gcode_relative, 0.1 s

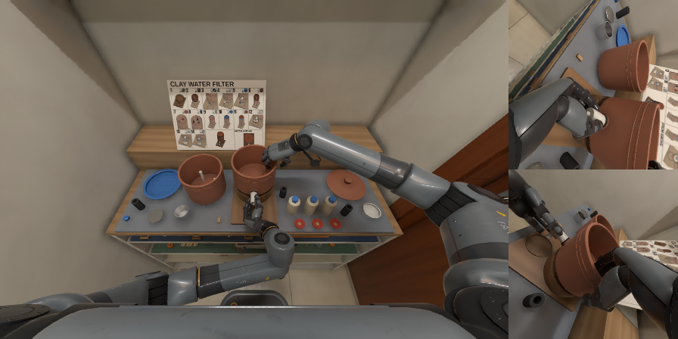R 587 -88 191, 26 0 -97, 0 100 0, 36, tips 17 20 123, 26 73 125, 6 74 124, -15 73 121. L 461 4 128, 100 -1 0, 0 -66 75, 16, tips 17 -28 123, 25 -61 124, 6 -61 125, -14 -43 56. Base. Head 0 50. Camera 127 0 711, 64 0 -77, 0 -100 0

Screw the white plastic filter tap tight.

T1 G91 G1 X0.0 Y0.0 Z0.0 A0.0 B0.0 C0.0 S36.6
T2 G91 G1 X0.1 Y-0.1 Z0.5 A5.3 B0.0 C0.0 S1.3
T2 M100 (thumb) 0.0 -1.0 -1.0
T2 M100 (middle) 0.0 0.0 -1.0
